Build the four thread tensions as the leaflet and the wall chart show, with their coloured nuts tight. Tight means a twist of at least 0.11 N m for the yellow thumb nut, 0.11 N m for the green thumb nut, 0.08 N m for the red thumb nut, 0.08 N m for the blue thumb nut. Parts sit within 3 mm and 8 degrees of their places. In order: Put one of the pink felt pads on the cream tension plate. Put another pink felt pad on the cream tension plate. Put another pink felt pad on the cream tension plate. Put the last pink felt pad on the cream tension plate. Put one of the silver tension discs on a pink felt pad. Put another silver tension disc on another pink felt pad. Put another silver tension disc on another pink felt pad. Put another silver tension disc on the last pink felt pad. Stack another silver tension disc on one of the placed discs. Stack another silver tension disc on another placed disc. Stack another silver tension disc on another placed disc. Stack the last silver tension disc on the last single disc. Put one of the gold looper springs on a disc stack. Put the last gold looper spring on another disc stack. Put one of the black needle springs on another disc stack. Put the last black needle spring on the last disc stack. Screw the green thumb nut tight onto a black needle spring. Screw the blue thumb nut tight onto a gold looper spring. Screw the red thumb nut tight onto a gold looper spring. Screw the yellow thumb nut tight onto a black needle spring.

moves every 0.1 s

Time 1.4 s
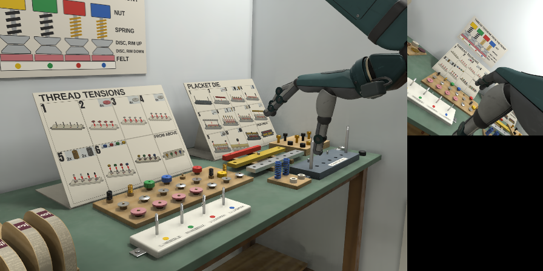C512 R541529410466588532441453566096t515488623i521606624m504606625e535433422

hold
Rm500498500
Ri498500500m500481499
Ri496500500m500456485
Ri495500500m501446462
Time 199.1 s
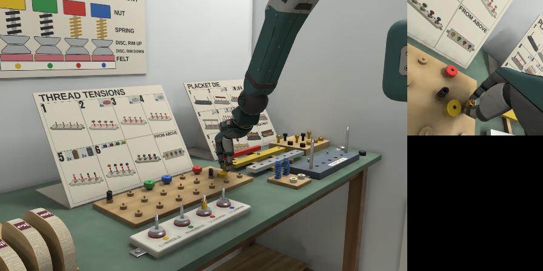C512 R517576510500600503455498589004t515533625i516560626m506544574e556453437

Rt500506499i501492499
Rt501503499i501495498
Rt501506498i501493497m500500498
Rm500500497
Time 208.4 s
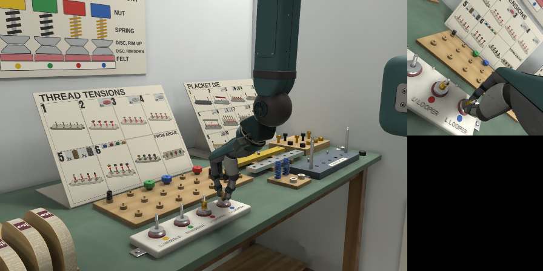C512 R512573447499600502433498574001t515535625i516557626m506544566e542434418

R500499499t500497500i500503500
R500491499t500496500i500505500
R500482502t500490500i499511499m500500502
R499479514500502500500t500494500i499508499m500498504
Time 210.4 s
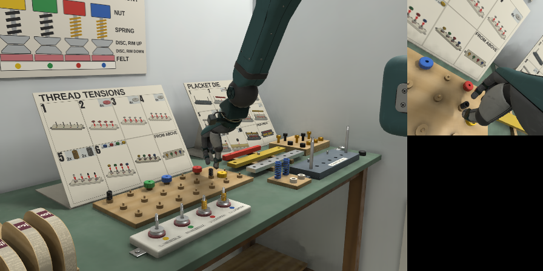C512 R507570499499600501449498586015t515526624i515567625m506544574e551446431

R500501500
R499506501
R499510501
R499511501
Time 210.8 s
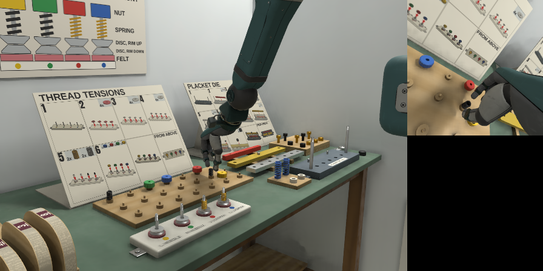C512 R506572499499600501449498586015t515526624i515567625m506544574e551448431

R500510500
R500508500
R500505501
R500503501
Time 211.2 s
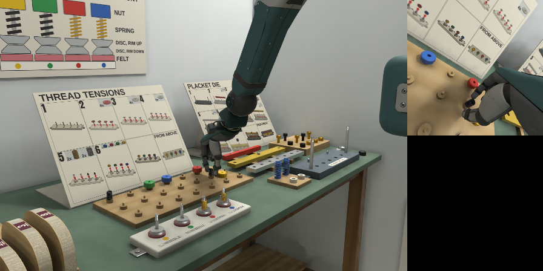C512 R506575499499600501449498586015t515526624i515567625m506544574e551451432

hold
hold
hold
R500499499501499499500
R500499499501498499500
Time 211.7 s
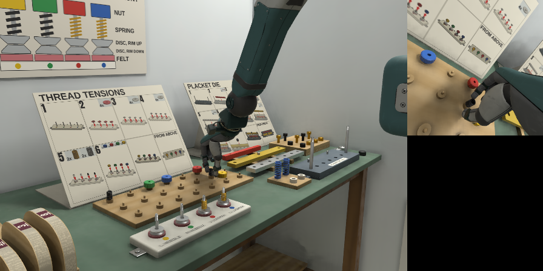C512 R506576499499600502449498586015t515526624i515567625m506544574e551451432

hold
hold
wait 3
Rt500505500i500495500
hold
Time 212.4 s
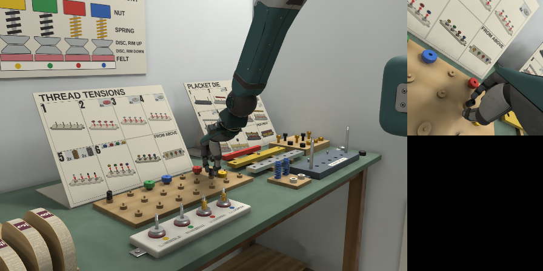C512 R506575499500600502448498585011t515528625i516565626m506544574e551451432

Rt500505500i500495500
Rt500505500i500495500
Rt500505500i500495500
Rt500505500i501495500
